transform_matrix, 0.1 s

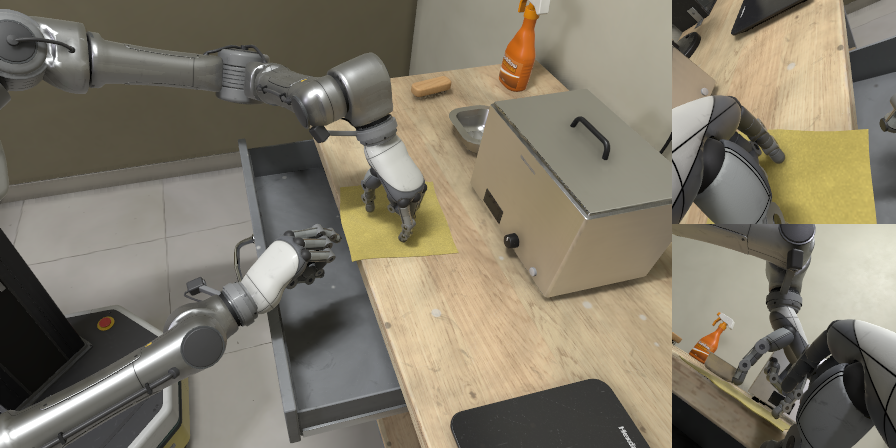R 628 304 897, 32 79 -53, 20 49 85, 32, tips 13 17 134, 16 84 135, 7 47 80, -11 44 71. L 678 420 901, -10 3 -99, -96 26 11, 42, tips 12 -11 134, 16 -91 136, 7 -47 80, -11 -43 71. Camera 906 -113 1494, -36 59 -72, 85 52 0
right matrix: -0.927 0.200 0.316 0.628 0.374 0.489 0.788 0.304 0.003 0.849 -0.528 0.897; gripper: 0.032; thumb: 0.013 0.017 0.134; index: 0.016 0.084 0.135; middle: 0.007 0.047 0.080; ring: -0.011 0.044 0.071
left matrix: -0.264 -0.959 -0.103 0.678 -0.964 0.262 0.031 0.420 -0.003 0.107 -0.994 0.901; gripper: 0.042; thumb: 0.012 -0.011 0.134; index: 0.016 -0.091 0.136; middle: 0.007 -0.047 0.080; ring: -0.011 -0.043 0.071

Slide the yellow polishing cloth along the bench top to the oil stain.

right index: 0.016 0.084 0.136; middle: 0.007 0.047 0.081; ring: -0.011 0.044 0.072
left matrix: -0.265 -0.959 -0.106 0.698 -0.964 0.263 0.032 0.394 -0.003 0.111 -0.994 0.898; gripper: 0.043; thumb: 0.013 -0.011 0.134; index: 0.016 -0.093 0.136
